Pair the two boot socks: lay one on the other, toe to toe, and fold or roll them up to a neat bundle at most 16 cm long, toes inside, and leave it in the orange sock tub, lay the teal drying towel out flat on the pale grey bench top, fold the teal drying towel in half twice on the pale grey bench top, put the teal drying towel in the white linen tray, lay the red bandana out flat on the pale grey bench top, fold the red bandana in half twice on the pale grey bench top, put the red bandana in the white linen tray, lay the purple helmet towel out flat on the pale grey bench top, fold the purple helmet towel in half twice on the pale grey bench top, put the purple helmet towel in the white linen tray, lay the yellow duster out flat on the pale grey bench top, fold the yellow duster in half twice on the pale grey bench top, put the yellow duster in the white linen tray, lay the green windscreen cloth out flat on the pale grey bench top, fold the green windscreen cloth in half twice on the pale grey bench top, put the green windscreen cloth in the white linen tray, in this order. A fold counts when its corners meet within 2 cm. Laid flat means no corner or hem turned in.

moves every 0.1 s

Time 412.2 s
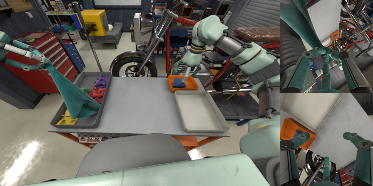C550 R565591359500600500401499489099t500443647i550529647m450529646e611552309 L409548330566568531480476595004t500505647i508494646m488492648e360560266 E493550

L519454505506500487500
L516464504505500491500i474516480
L510479502503500494500
L505489500
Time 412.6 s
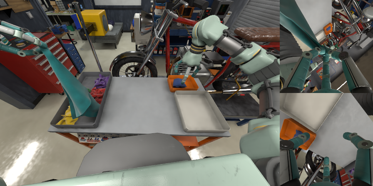C550 R564591359499600500401499489099t500443647i550529647m450529646e610552309 L414535332574558535477473593004t500505647i508494646m488492649e362558271 E493550

L502496499
hold
hold
hold
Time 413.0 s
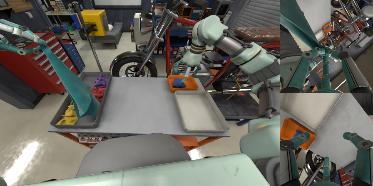C550 R565591359499600500401499489099t500443647i550529647m450529646e611552309 L415534332574557535477472593004t500505647i508494646m488492649e363558271 E493550

hold
hold
L501499498
hold
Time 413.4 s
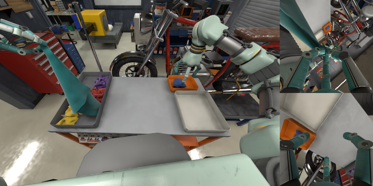C550 R565591359499600500401499489099t500443647i550529647m450529646e611552309 L415534332574557535477472593004t500505647i508494646m488492649e362558271 E493550

hold
hold
hold
hold
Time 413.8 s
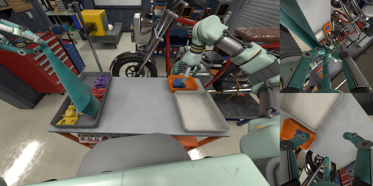C550 R565591359499600500401499489099t500443647i550529647m450529646e611552309 L415535332574557535477472593004t500505647i508494646m488492649e362558271 E493550

hold
hold
hold
hold
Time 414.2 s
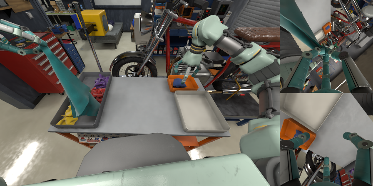C550 R565591359499600500401499489099t500443647i550529647m450529646e611552309 L415535332574557535477472593004t500505647i508494646m488492649e362558271 E493550

hold
hold
hold
hold
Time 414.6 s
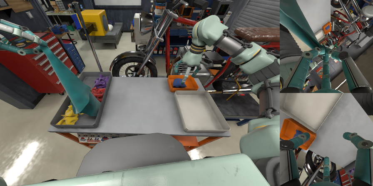C550 R565591359499600500401499489099t500443647i550529647m450529646e611552309 L415535332574557535477472593004t500505647i508494646m488492649e362558271 E493550

hold
hold
hold
hold
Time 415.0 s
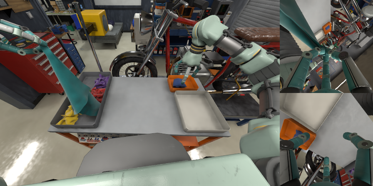C550 R565591359499600500401499489099t500443647i550529647m450529646e611552309 L415535332574557535477472593004t500505647i508494646m488492649e362558271 E493550

hold
hold
hold
hold
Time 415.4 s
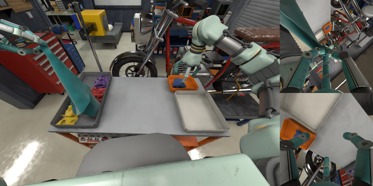C550 R565591359499600500401499489099t500443647i550529647m450529646e611552309 L415535332574557535477472593004t500505647i508494646m488492649e362558271 E493550

hold
hold
hold
hold
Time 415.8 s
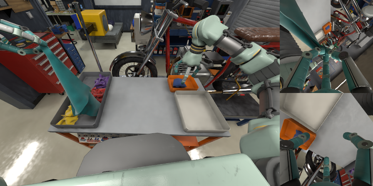C550 R565591359499600500401499489099t500443647i550529647m450529646e611552309 L415535332574557535477472593004t500505647i508494646m488492649e362558271 E493550

hold
hold
hold
hold
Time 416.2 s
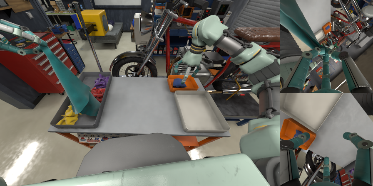C550 R565591359499600500401499489099t500443647i550529647m450529646e611552309 L415535332574557535477472593004t500505647i508494646m488492649e362558271 E493550

L501489499501500499500
L501478499501500498500
L502464498502500496500
L503456498503500494500
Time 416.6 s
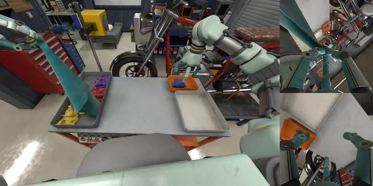C550 R565591359500600500401499489099t500443647i550529647m450529646e611552309 L415531332575556535477472593004t500505647i508494646m488492649e363555272 E493550

L506451498504500493500
L511451498505500491500
L520456499505500490500e514488522
L529464501505499490500
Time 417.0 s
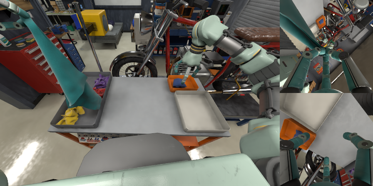C550 R565591359499600500401499489099t500443647i550529647m450529646e611552309 L418514332580547538474470592004t500505647i507494646m488491649e366548277 E493550

L540474503504500491500
L547483505504500493500
L551491505503500495500
L553495504503500495500
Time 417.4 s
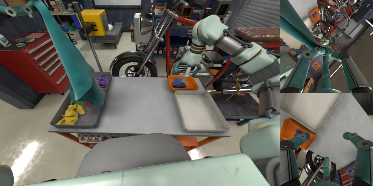C550 R565591359499600499401499489099t500443647i550529647m450529646e611552309 L431507334583538540471468590004t500505647i507494646m488491649e371549285 E493550

L552497503502500496500
L551499502502500496500
L551501503
L551503504
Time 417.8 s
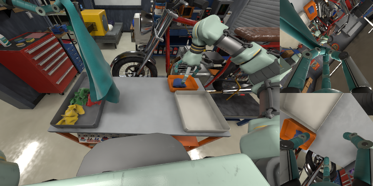C550 R564591359499600500401499489099t500443647i550529647m450529646e610552309 L446507335585535541470468590004t500505647i507494646m488491649e378551292 E493550

L551506504
L550509504e528507526
L542510503e526509521
L533509502
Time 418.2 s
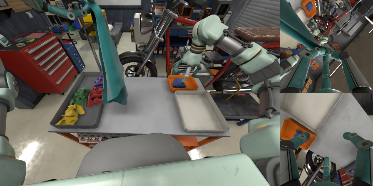C550 R564591359499600500401499489099t500443647i550529647m450529646e610552309 L464510337585534541470468590004t500505647i507494646m488491649e386552300 E493550

L519505500
hold
hold
L499499498
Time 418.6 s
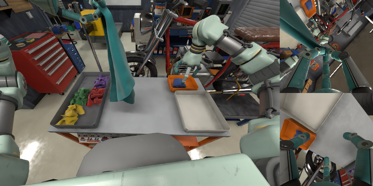C550 R564591359499600500401499489099t500443647i550529647m450529646e610552309 L469511338585534541470468590004t500505647i507494646m488491649e388553302 E493550

hold
hold
hold
hold
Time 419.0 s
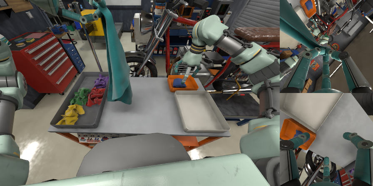C550 R564591359499600500401499489099t500443647i550529647m450529646e610552309 L469511338585534541470468590004t500505647i507494646m488491649e389553302 E493550

L499499498
L498499498
hold
hold
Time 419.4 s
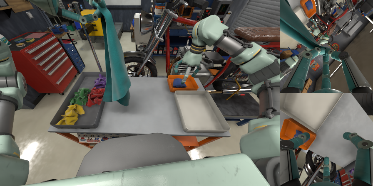C550 R564591359499600500401499489099t500443647i550529647m450529646e610552309 L469512338585534541470468590004t500505647i507494646m488491649e388553302 E493550

hold
hold
hold
hold
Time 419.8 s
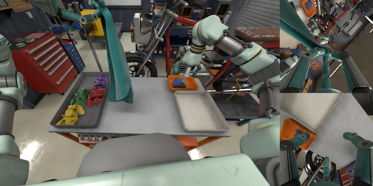C550 R564591359499600500401499489099t500443647i550529647m450529646e610552309 L469512338585534541470468590004t500505647i507494646m488491649e388553302 E493550

R497499497499503502500t500501500i498499500m503498500
R494499494498507505500t500509500i491495500m510494500
R490499491497512509500t500511500i490494500m511493500
R486500488496515512500i490494500m511493500
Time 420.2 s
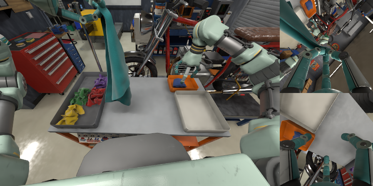C550 R563591358495600498400495496084t500450647i544525647m458525646e611552308 L469512338585534541470468590004t500505647i507494646m488491649e388553302 E493550

R485500487496518514500t500506500i496497500m504497500
R485501486495519515500t500504500i496497500m504498500
R485501486495519515500t500504500i496498500
R484502486495518515500i495497500m505497500
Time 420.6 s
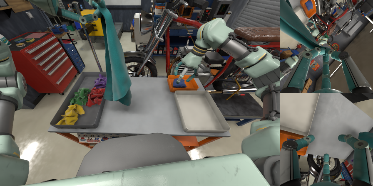C550 R558592354479598496403480516071t500456647i538522647m463521646e614554305 L469512338585534541470468590004t500505647i507494646m488491649e388553302 E493550

R483501486495518515500t500514497i482490495m518490495
R482502486495519515500t500506499i493496499m506496499
R481501486495519515500t500499500i503502500m496502501
R481502485495519515500
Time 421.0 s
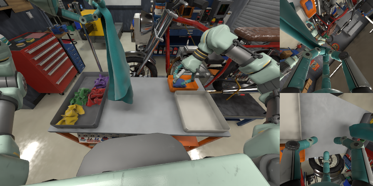C550 R551593350462592497414466537053t500463645i529516645m472516645e618558301 L469512338585534541470468590004t500505647i507494646m488491649e388553302 E493550

R482502485495519515500
R482503485495519515500i503502501
R482503486494518515500
R481504485493517515500
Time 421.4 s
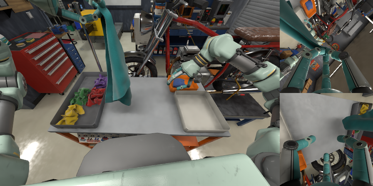C550 R545594345447585501430456556066t500459646i536521647m465520647e623562295 L469512338585534541470468590004t500505647i507494646m488491649e388553302 E493550

R482504485492516516500
R482505484491515516500
R482505485490514517500
R481505485490514517500
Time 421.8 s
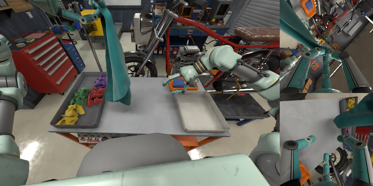C550 R539596341433574504450451572066t500459646i536521647m465520647e626566290 L469512338585534541470468590004t500505647i507494646m488491649e388553302 E493550

R480506485490514518500
R480507484490514517500
R480508484490514517500
R479508484490514517500
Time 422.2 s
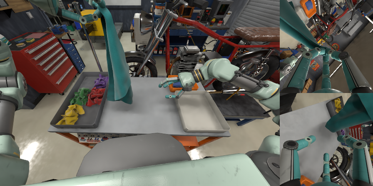C550 R532598337421561508472453583066t500459646i536521647m465520647e629569284 L469512338585534541470468590004t500505647i507494646m488491649e388553302 E493550

R479508484490514517500
R478508484490514518500
R478508484490514518500
R479507485490513517500
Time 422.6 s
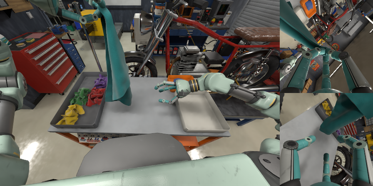C550 R526600333413548514492458590066t500459646i536521647m465520647e631573279 L469512338585534541470468590004t500505647i507494646m488491649e388553302 E493550

R482506487492511514500
R486504489493509511500
R491503492
hold
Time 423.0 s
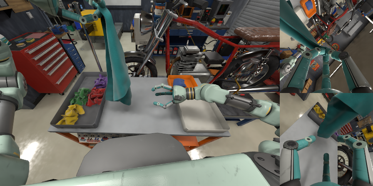C550 R520602329409535522510468594066t500459646i536521647m465520647e631577276 L469512338585534541470468590004t500505647i507494646m488491649e388553302 E493550

hold
hold
hold
hold
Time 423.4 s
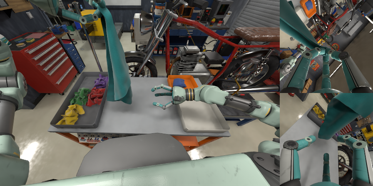C550 R519602329409534522511468594066t500459646i536521647m465520647e631577276 L469512338585534541470468590004t500505647i507494646m488491649e388553302 E493550

hold
hold
hold
hold
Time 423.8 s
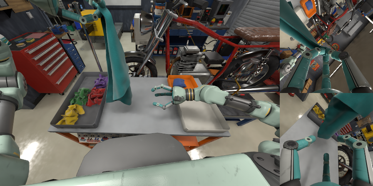C550 R519602329409534522511468594066t500459646i536521647m465520647e631577276 L469512338585534541470468590004t500505647i507494646m488491649e388553302 E493550

hold
hold
hold
hold
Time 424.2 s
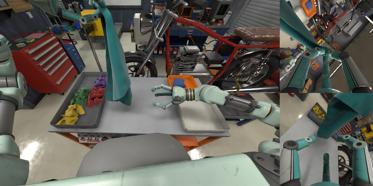C550 R519602329409534522511468594066t500459646i536521647m465520647e631577276 L469512338585534541470468590004t500505647i507494646m488491649e388553302 E493550

hold
hold
hold
L499498501500497500500
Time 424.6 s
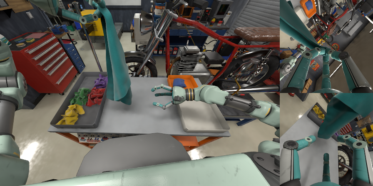C550 R519602329409534522511468594066t500459646i536521647m465520647e631577276 L469512338585534541470468590004t500505647i507494646m488491649e388553302 E493550

L499498503500494500500
L499498506500489500500
L499499507500486500500
L499499508500483499500
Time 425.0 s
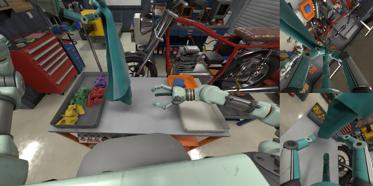C550 R519602329409534522511468594066t500459646i536521647m465520647e631577276 L469511340581534547463468587004t500505647i507494646m488491649e388552301 E493550

L499499508500483499500
L499498508500482500500
L498498508500482500500
L498498507500482500500
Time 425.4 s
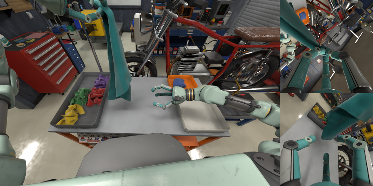C550 R519602329409534522511468594066t500459646i536521647m465520647e631577276 L468512344569534563445468577004t500505647i507494646m488491649e387548301 E493550

L498498507501483500500e504488502
R499498499 L498498507501483500500e505488503
L498498506500483500500
L498499506500482500500
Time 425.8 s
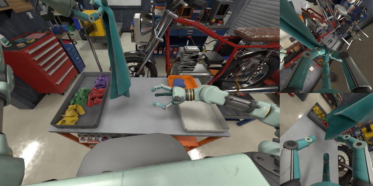C550 R519603329409534522511468594066t500459646i536521647m465520647e631577276 L468512347558534574433468567004t500505647i508494646m489491648e388544301 E493550

L498499505500482500500
L498499504500482500500
L499499503500483500500
L499498503500483500500
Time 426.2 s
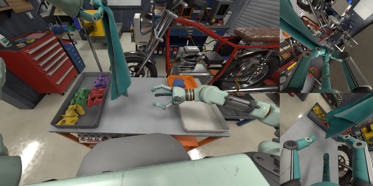C550 R519603329409534522511468594066t500459646i536521647m465520647e631577276 L467512350540534585420468550004t500505647i508494646m489491648e389537301 E493550

L499499503500483500500
L498498503500482500500
L498499502500482500500
L497498502500482500500
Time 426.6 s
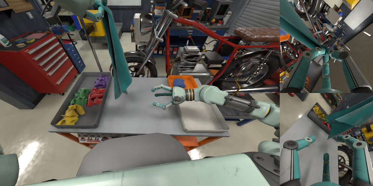C550 R519603329409534522511468594066t500459646i536521647m465520647e631577276 L466512352525534591412468536004t500506647i508495646m489491648e392528301 E493550

L497499502500483500500e516477501
L496498503500483500500
L496499503500483500500
L495498503500482500500
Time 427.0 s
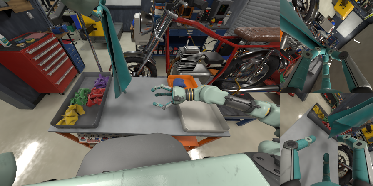C550 R519603329409534522511468594066t500459646i536521647m465520647e631577276 L464512354504534594407468516004t500506647i508495646m489491648e397519300 E493550

L495498502501482500500
L495498501500482500500
L495498501500483500500
L494498501500483500500
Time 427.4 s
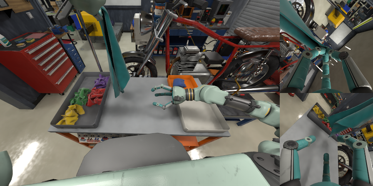C550 R519603329409534522511468594066t500459646i536521647m465520647e631577276 L463512355486534593405468497004t500506647i508495646m490491648e403508298 E493550

L493499501500483500500
L493499501500482500500
L493499500500483500500
L495498499500485500500
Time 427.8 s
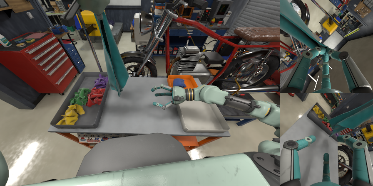C550 R519603329409534522511468594066t500459646i536521647m465520647e631577276 L460512356468534588408468479004t500506647i509496647m490491647e410498294 E493550

L496498498500489500500
L497498498500493500500
Li473515479
hold
